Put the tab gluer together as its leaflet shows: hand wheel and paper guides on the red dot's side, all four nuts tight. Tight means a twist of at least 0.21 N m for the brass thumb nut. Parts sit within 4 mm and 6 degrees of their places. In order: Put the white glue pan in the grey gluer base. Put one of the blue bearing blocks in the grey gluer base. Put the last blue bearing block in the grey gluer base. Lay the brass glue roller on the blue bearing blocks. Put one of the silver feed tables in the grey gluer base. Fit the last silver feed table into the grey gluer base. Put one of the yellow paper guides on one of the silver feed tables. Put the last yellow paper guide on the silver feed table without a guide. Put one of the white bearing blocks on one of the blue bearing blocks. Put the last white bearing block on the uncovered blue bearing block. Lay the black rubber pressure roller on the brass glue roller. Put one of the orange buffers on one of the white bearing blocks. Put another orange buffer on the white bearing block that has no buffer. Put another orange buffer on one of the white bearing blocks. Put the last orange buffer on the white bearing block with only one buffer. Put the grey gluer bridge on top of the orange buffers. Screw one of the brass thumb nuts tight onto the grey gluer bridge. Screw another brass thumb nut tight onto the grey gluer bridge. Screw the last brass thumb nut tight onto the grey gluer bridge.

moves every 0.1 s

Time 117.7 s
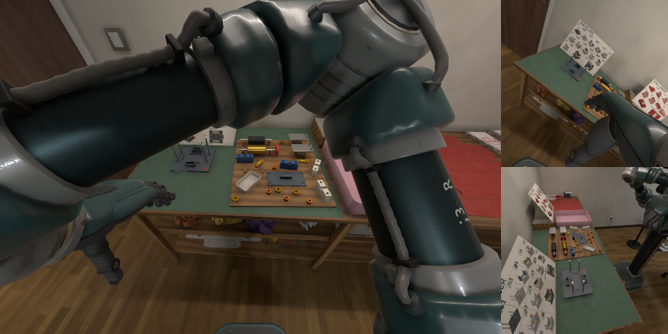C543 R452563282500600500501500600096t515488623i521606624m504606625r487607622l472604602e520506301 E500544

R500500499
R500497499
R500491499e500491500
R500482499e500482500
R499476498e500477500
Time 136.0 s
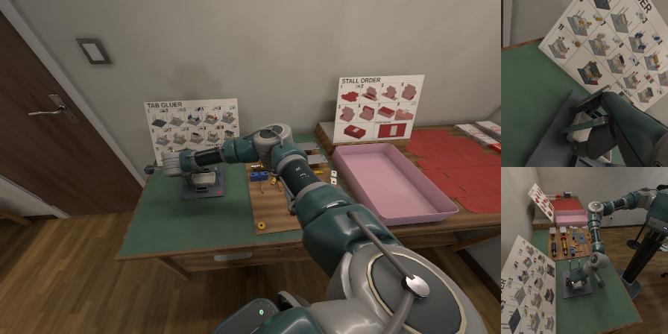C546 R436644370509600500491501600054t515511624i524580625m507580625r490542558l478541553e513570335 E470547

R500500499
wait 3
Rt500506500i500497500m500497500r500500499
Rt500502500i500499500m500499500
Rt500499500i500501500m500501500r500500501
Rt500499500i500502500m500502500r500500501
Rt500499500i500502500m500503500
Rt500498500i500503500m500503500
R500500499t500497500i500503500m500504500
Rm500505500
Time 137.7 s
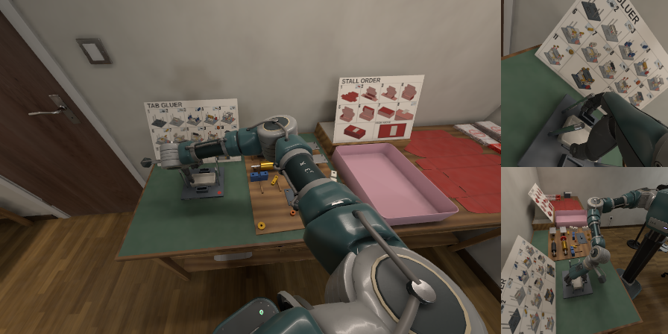C546 R437633370509600500488501599065t515507624i524585625m507587625r490542559l478541554e515564336 E470547

R514454512500484504500
R520454518499475506500r500500502l501499504
R526459520498470506500t500501500r500500502
R529467517498467504500l500500502e554486498
R533475513498466503500r500500502e551490495
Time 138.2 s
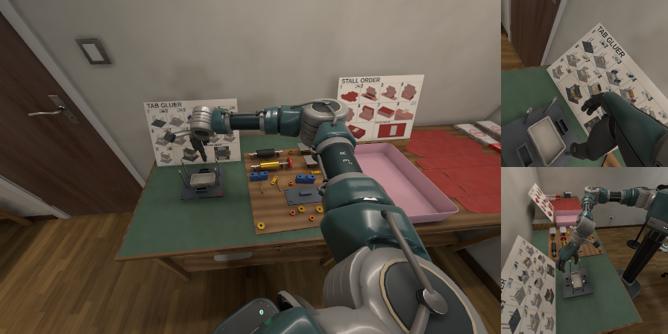C546 R449613379501600500442501582063t515508624i524586625m506586625r490542563l478539559e540555338 E470547

R537481510498466502500l500500501e547496492
R542489507498467502500r500500502e544502490
R546495505498468502500r500499501
R550503501496468503500r500499501
R553509497494469503500r500499501
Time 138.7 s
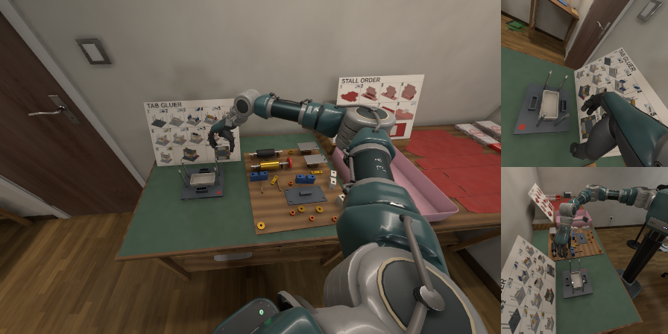C546 R470609382499600495409501541063t515508624i524586625m506586625r490541565l478539559e562556332 E470547

R553516493492471502500
R552520490491473502500r500499501
R549524489490477501500
R547526488489480500500
R540527490490485499500e499509499
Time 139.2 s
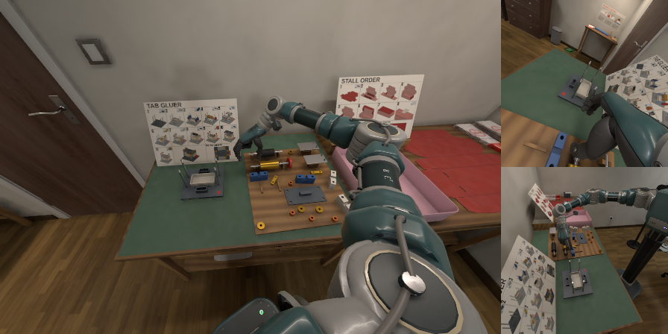C546 R499621377501597478400499493063t515508624i524586625m506586625r490540566l478539559e570563328 E470547

R532526492493489499500
R520524495496494499500
R510523497
R503514498
hold
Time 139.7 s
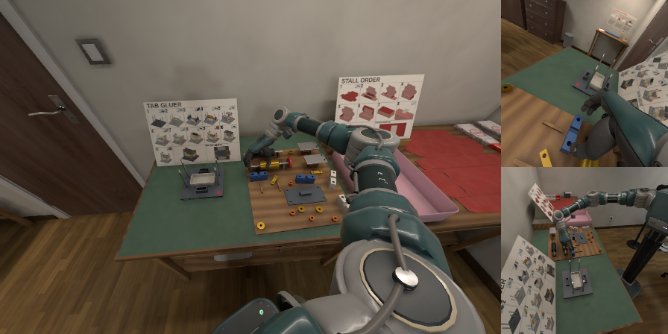C547 R506631375503596473401499486063t515508624i524586625m506586625r490540566l478539559e569567328 E470547

hold
hold
hold
R500502497t500495500i500505500m500505500
R500505496t500490500i500511500m500510500
R500506495t500485500i499512501m500514500
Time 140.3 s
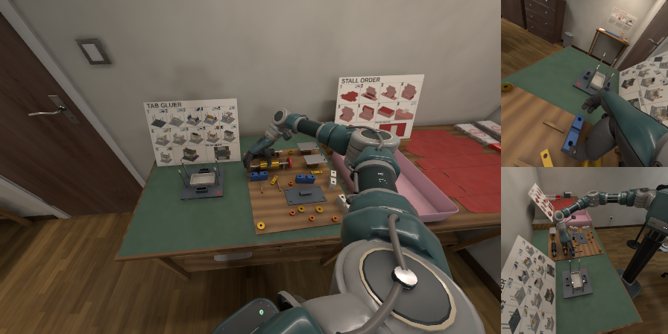C546 R507633375503596473401500486078t515500625i524594625m506593625r490540566l478539559e569568327 E470547

R500506495499500499500t500489500
R500506496i500505500
R500506496
R500509496
R500513497
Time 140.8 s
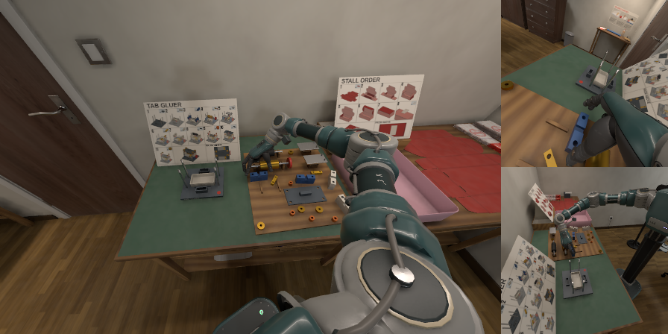C546 R507637373504596472401500486094t515492624i524602626m506601625r490540566l478539559e569569327 E470547

R499514499
R499512499
R500509498
R500507498
hold
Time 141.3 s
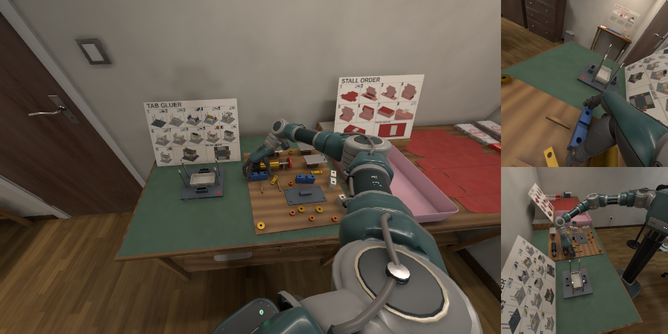C546 R507642373504596472401500486094t515492624i524602626m506601625r490540566l478539559e568572327 E470547

hold
hold
Rt500505500i500497500m500494500
Rt500510500i500491500
Rt500504499i500491499m500494500
Rt500503499i500498499m500495500
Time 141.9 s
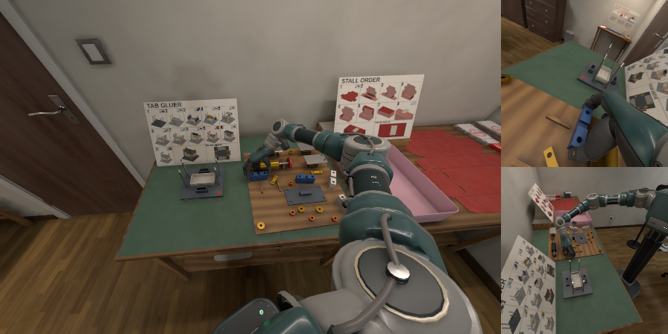C546 R507643373504596472401500486079t515499624i524593625m506594625r490540566l478539559e568572327 E470547

Rt500501500i500502500m500499500
Rt500513501i500497501m500495500r500500499l501500499
Rt501522501i499491501m500491500r500500497l501500497
Ri499491501m500490500
R500495499i499490501m500489500r500500497l500500497
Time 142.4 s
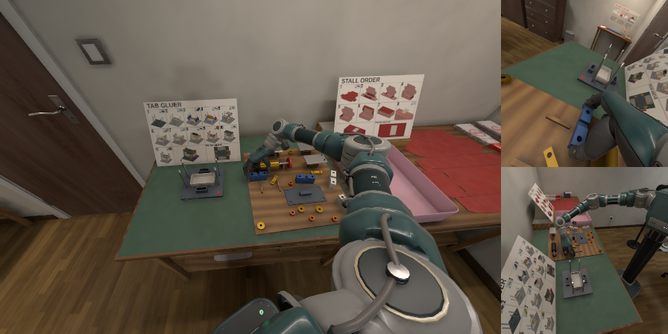C546 R507643373504596472401500486075t515503625i523593626m506593625r490540563l479539557e568572327 E470547

R500486499t500516499i500491500r500500497
R499475498t500517500r500500497l500500498e504488501
R497466498m500490499r500500497l501501498
R490459498500505500500t500516500i500494500m500492499r500500497l501501498
R480455498500513500500t500513500i500495500m500494499l500501498
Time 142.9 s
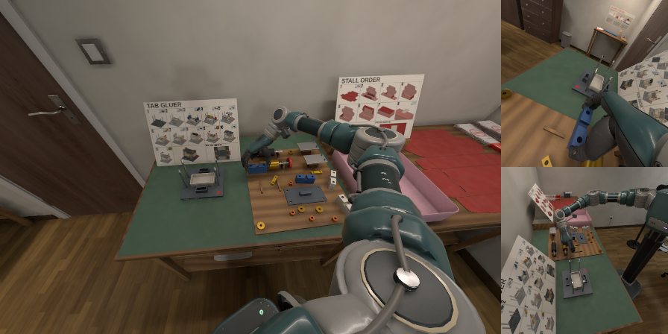C546 R505629373503596472401500489075t515502624i524592625m506592625r491540559l479540553e571566327 E470547

R471455497500521500500t500511501i500496501m500495500r500501498l500500498
R465457496500527500500t500509501i499497501m500495500l500501498
R462461496500530501500t500508501m500496500r499501499l500501499e509483496
R460465495500532501500t501510500i499495500m500494499r499502499
R459471495500533500500t501517500i500492501m500491500
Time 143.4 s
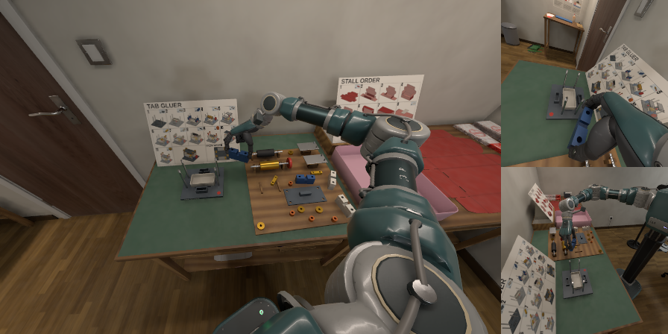C546 R484607372489596475409500542076t515502625i523592626m506592625r490542557l478542551e576558325 E470547

R458476495500533500500t501522499i500490500m500489499
R457480495500533500500t501519500i500491501
R456484494500532500500t501517500i499492501m500490500r500501499
R454488494500532500500t500514500i499494501m500493500
R450493494500533501500t500513500
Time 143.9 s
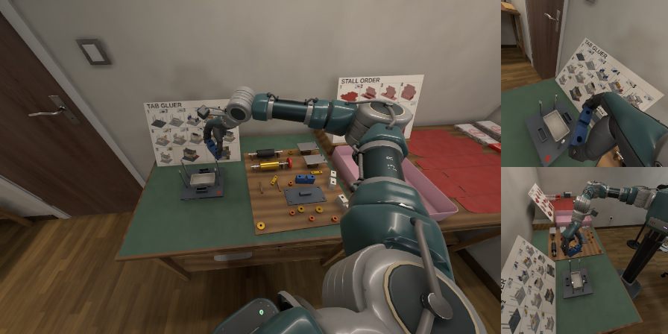C546 R461599371477596485448501585075t515502625i523593626m506593625r490543556l478542551e566551331 E470547

R448499493500532501500m499492499e446494519
R447506493501529500500t501514500i500493500e439497517
R451512494501525500500e441501512
R460518494500518500500e447507507
R472519496500512500500t500513500i500495500m500494500e463509503
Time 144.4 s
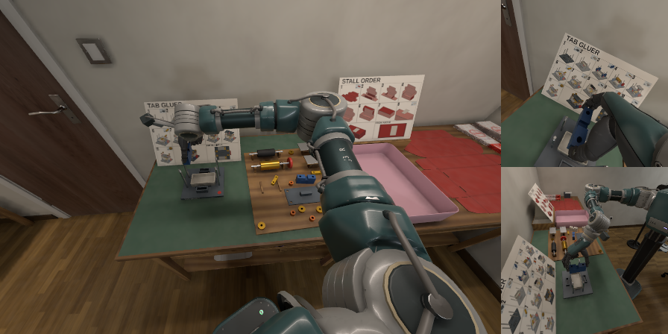C546 R438603369473596496487500599075t515502624i524592626m506592625r490543556l478542551e537551338 E470547

R484519497t500511500i500496500m500495500e478510502
R493516497t500509500m500496500e490509501
R498509498t499508501i500497501e497505500
Rt499506501i500498501m500497500r500500501
Rt500505500m501498500r500499502l500499501
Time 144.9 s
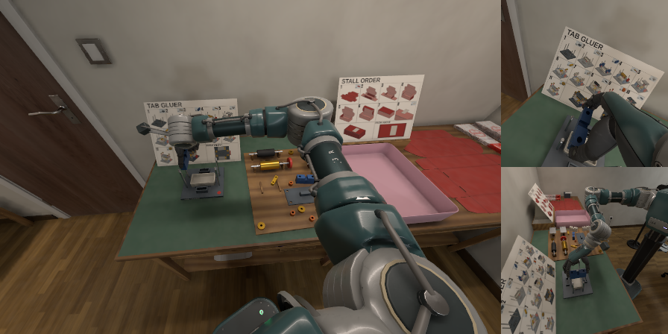C546 R434610369473596498491500600077t515501625i524593626m506593625r490543556l478542551e531554338 E470547

Rt500508500i500497500m500495500l500499502
Rt501514500i500494500m500492499
Rt501517500i500492500m500491499r500501500l500501500
Rt501514501i500494501m500493500r500501499l500501499
Rt500510501i500496501m500495500r500501498
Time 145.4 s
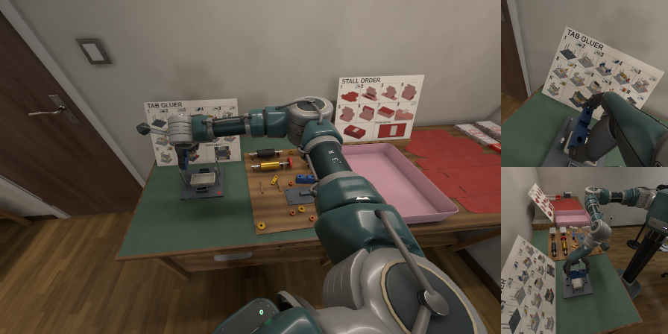C546 R433610369473596498491500600075t515502624i524592626m506592625r490543557l478542552e531554338 E470547

R496499498t500506500i500498500m500497500
R489500498500501499500t500508500i500497500m500495500r499500500l501500500
R484501497t501513500i499494500m500493499
R485501497t501512501i499495501m500493500
R490501498501500499500t501510501i500496501m500495500r500500499l500500499
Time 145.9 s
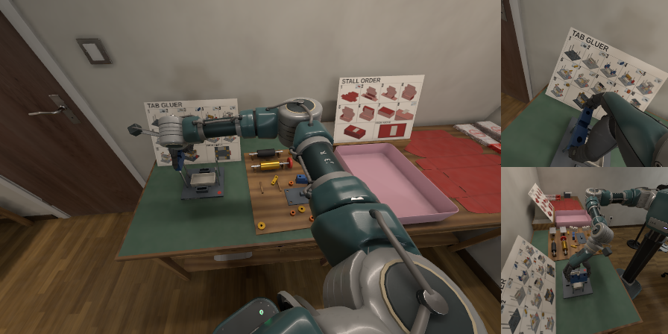C546 R428610368474596498492500600076t515502624i523593626m506592625r489543557l478542552e526554338 E470547

R496501499t500507501i500497500m500496500
R499501499t500508501i500496500m500495500
R500502499t500513500i500494500m500493499
R500502498t501515500m500492499
R500503498t501515500m500492500
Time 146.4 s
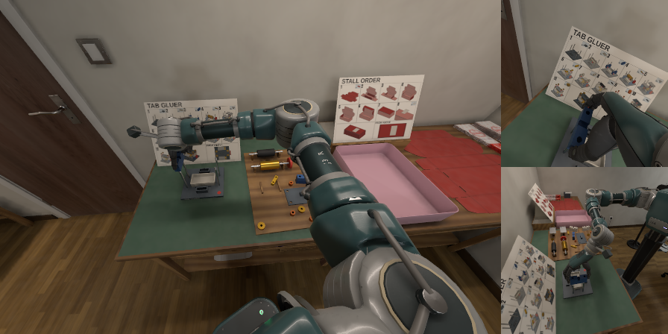C546 R427612369474597498492500600075t515502624i524592625m506592625r490543556l478542551e524555338 E470547

R500503498t501513500m500493500
R500504499t500511500i499495500m500495500
R500505499t500509501i500496501
R499507499t500508501i500497501m500496500
R499508498t500506501m500497500
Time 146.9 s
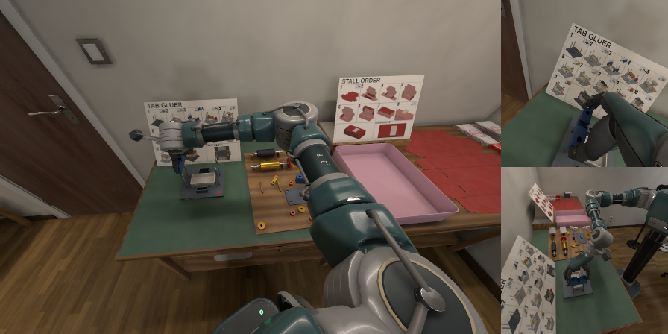C546 R427615369474597498492500600076t515501625i524593626m506592625r490543556l478542551e524556338 E470547

R500508498t500509500i500496500m500495500r500500501l501500501
R500505498t500515500i499493500m500492499
R500502499t501520499i499491500m499490499
Rt501518500i499492501r500500499
Rt501515500i500493501m500492500l500500499
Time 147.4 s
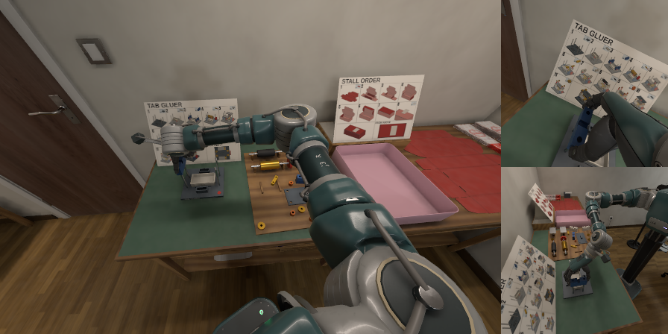C546 R427617369474597498492500600075t515502624i523592626m506592625r490542557l478542552e524558338 E470547

Rt500511500i500495500m500494500r500501499
Rt500509500m500495500
Ri500496500
Rt500507501i500497501m500496500
Rt500506501i500498501m500497500r500499501l501500501
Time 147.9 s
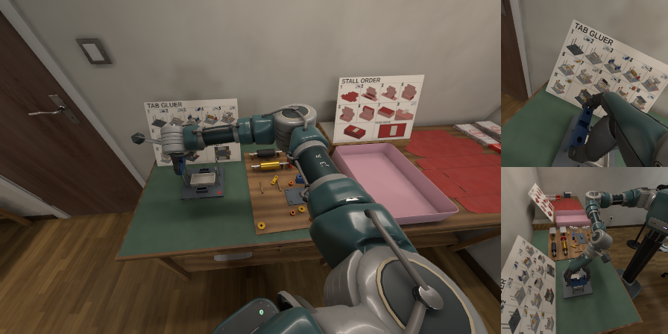C546 R427617369474597498492500600076t515501624i524593626m506592625r490543556l478542551e524558338 E470547

R500500498500500503500t500504500i500499500m500498500r500499503l501499502
R501504499499500509500t500508500i500497500m500496500r500499503l501499503e513507500
R503509499499500513500t500513500i500494500m500493499l500500501e520512500
R503512499499500515500t501514501r500500499e522517499
R502514499499500515500t501510501i500496501m500495500r500501498l500501498e520520498
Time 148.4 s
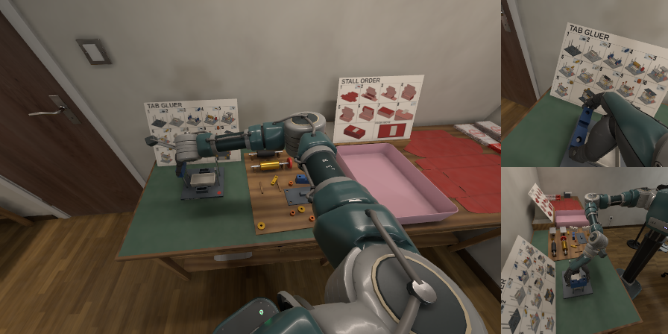C546 R428621368459591497492500600076t515502624i524592625m506592625r490542559l478541553e531563338 E470547

R502514500499500515500t501508501i500497501m500496501e519520497
R502517499499500511500t501507500i500498500m500497500e513517497
R501519498500500503500t501509501i500496500m500495500l501500500
R499524498500500497500t500514500i499494500m500492499
R499529499t500513501m500493500r500500499
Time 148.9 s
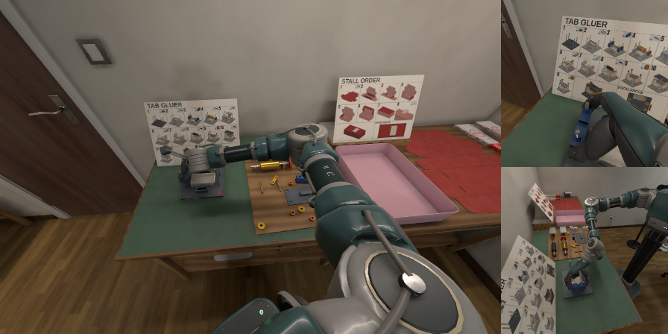C546 R428632369449586496492500600075t515502624i524592626m506592625r490543557l479542552e535570337 E470547

R500529499t500512500i500495500l500500499
R500521499t500510500i500496500m500495500
R500514498
R500510498t500508501i500497501m500496500
R500506498t500506500m500497500l500500501
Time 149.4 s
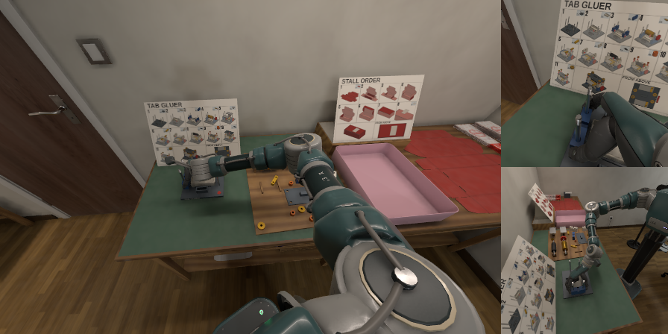C546 R428641368449586496492500600076t515501624i524593625m506592625r490543556l478542551e533577335 E470547

R500502499t500505500i500498500r500499502l500499502
Rt500508500i500497500m500495500
Rt500510501i499496500r500500501
R500500499t500508501i499497500m500496500l501501500
Rt500506501i500498500m500497500l501500500
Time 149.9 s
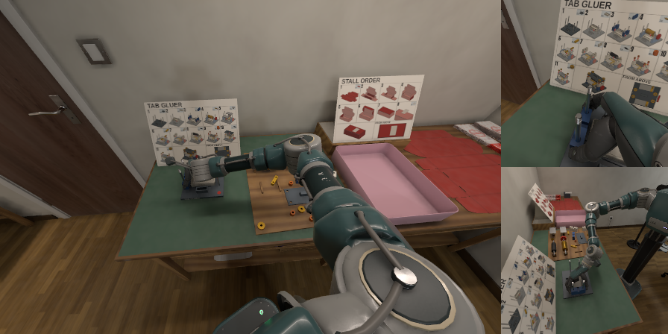C546 R428642369449586496492500600076t515501624i523592625m506592625r490542558l478541553e533577335 E470547

Rt500505500r500500501l501500501
Rt500507500
Rt500508500m500496500
Rt500505500m500498500
Rt500500501i500499500m500499500r500500499
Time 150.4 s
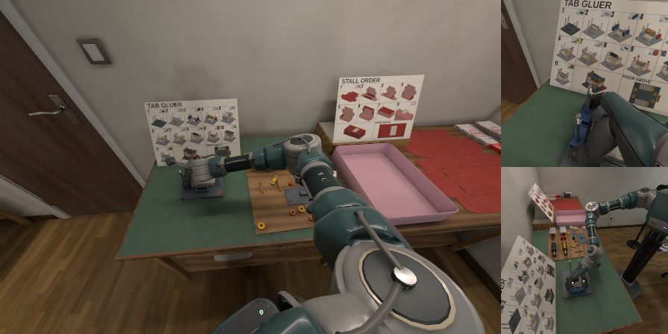C546 R428642369449586496492500600077t515501624i524593625m506593625r490542559l479541554e533577335 E470547

Rt500499500i500501500m500501500l500500499
Rt500498500i500502500m500502500
Rt500498500i500503500m500503500
Rt500497500i500503500m500503500
Rt500493500i500507500m500507500r500500502l500500502
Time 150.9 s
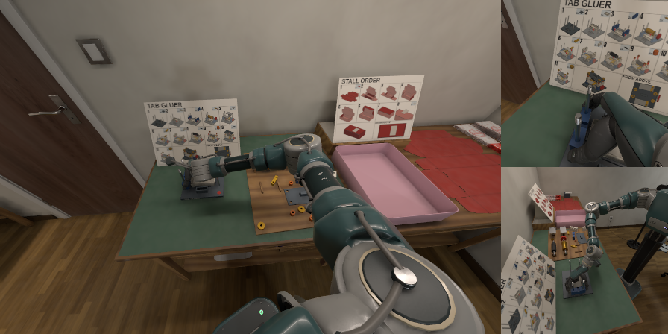C546 R428642369449586496492500600083t515497624i524596625m506595625r490542558l479541553e533577335 E470547

Rt500495500r500498503
Rr500497504l501498503
Rr500498504l501498503
R499494499r500500502l500498503e498493502
R499484498r500500502l500500502
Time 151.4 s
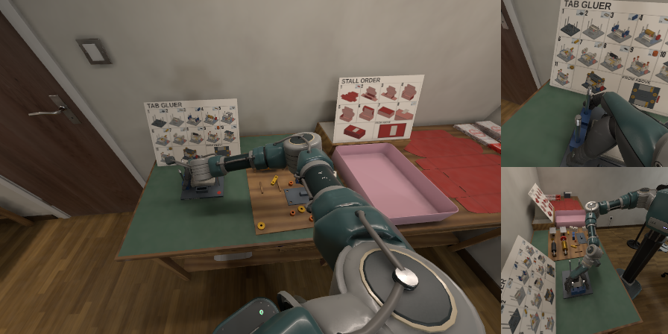C546 R428640369449586496492500600094t515492624i524602625m506601625r490540563l479538557e533576335 E470547

R500471498r500500502l500500502
R500461498
R507457500500497499500
R523460501501491496500r500501501e526469503
R539466501501486494500
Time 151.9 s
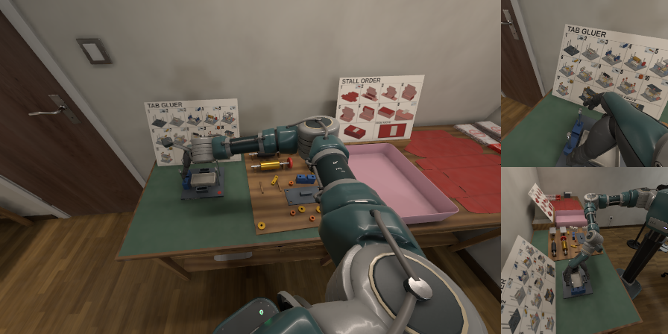C546 R432623369451587494487499599094t515492624i524601625m506601625r490540565l479538559e540565337 E470547

R547472501501484494500
R551478501502483494500
R552481501502482494500
R552484500502482494500e546483484
R553487500503483494500
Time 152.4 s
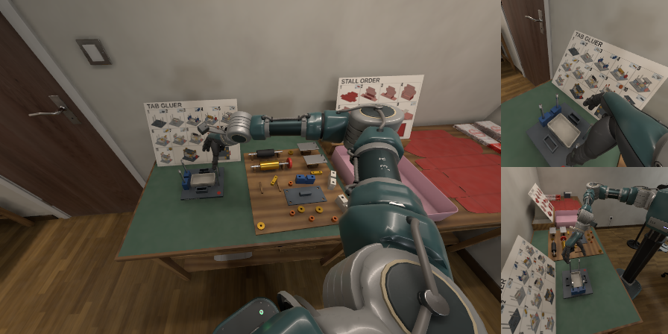C546 R461611369465592483455499589094t515492624i524601625m506601625r490540566l479538559e565554331 E470547

R554490501503483494500
R554493500503483494500
R554494501504483494500
R554496500504482495500
R555499500504482495500
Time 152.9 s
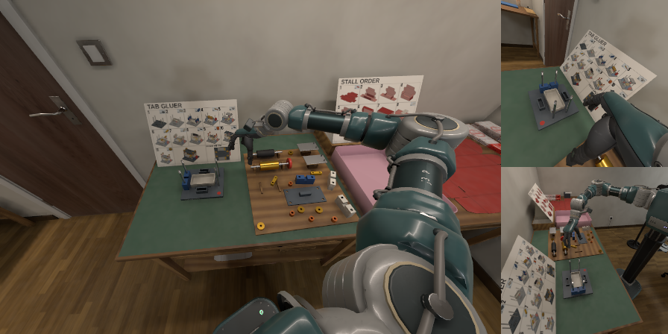C546 R488609370479596481432500573094t515492624i524601625m506601625r490540566l479538559e584553319 E470547

R555502500505483495500
R554504500505483496500
R554507500505482496500
R554509500506482496500
R554511500506483496500
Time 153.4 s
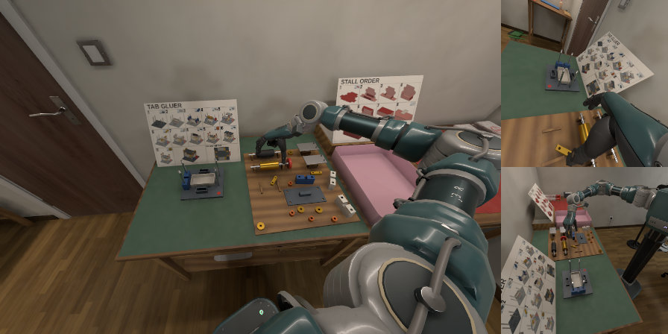C546 R517612370491598485412500548094t515492624i524601625m506601625r490540566l479538559e596554307 E470547

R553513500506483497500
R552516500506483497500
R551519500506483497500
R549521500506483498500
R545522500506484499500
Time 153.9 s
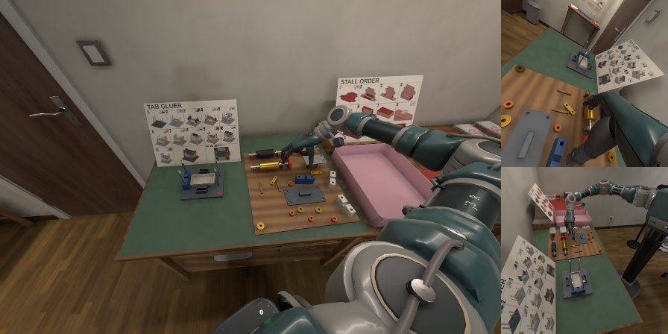C546 R548622371499600495401499517094t515492624i524601625m506601625r490540566l479538559e601555300 E470547

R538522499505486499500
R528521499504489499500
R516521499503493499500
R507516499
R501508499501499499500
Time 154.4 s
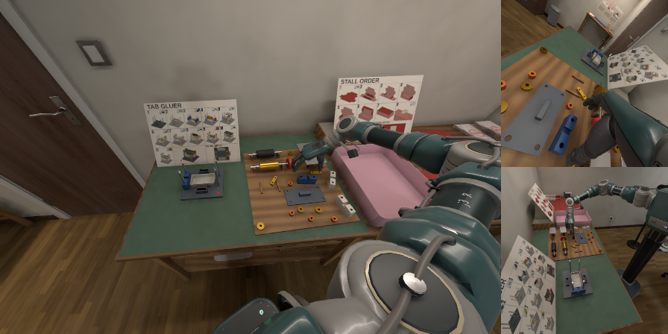C546 R558632371499600500400499503094t515492624i524601625m506601625r490540566l479538559e601555300 E470547

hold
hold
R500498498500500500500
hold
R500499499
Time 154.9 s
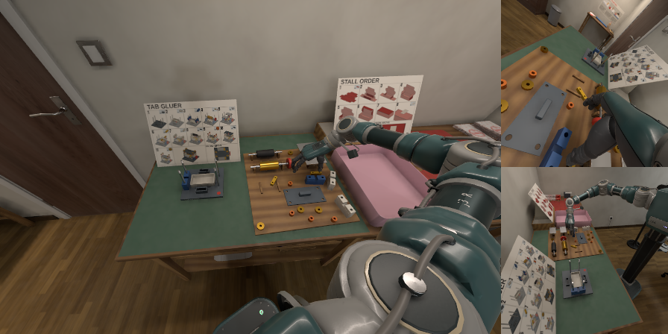C546 R558632371500600500400500503094t515492624i524601625m506601625r490540566l479538559e601556301 E470547

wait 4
R499499498
hold
R499499498
hold
hold
R508495499494500500500
R518491499488500500500
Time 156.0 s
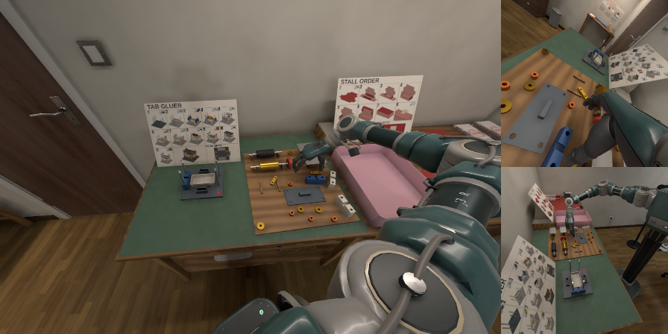C546 R561631371500600495400500502094t515492624i524601625m506601625r490540566l479538559e600556302 E470547

R524491500484500501500
R524494499483500501500
R517503498487500500500
R508511498492500500500
R502509498
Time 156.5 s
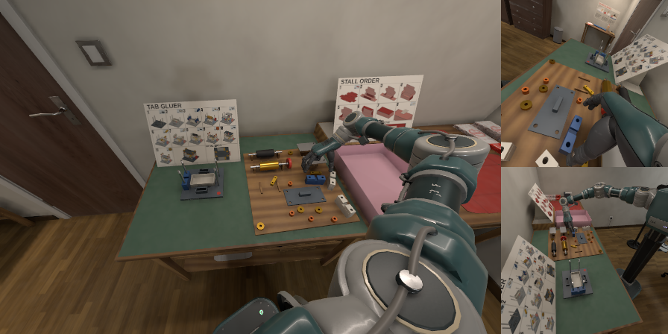C546 R570632370498596473400499503094t515492624i524601625m506601625r490540566l479538559e593559310 E470547

hold
R500499498
hold
hold
hold
R499505497t500502500i499499500m500499500
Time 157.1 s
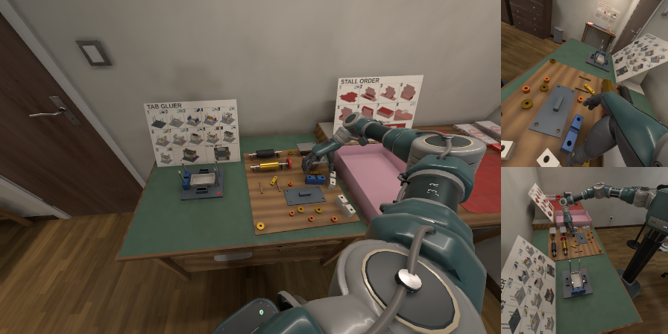C546 R570632370498596473400499503094t515492624i524601625m506601625r490540566l479538559e593559311 E470547

R499510495500501499500t500509502i499496501m500496501r500500499l500501500
R500513493t500503500i500498500m500497500r499500500
R500512493t500505501i500497500m500497500
R500514495t500512501i500494501m500494500r500500498l500500498
R499516498500500500500t500498500i500500499m500501500r500500501l500500501
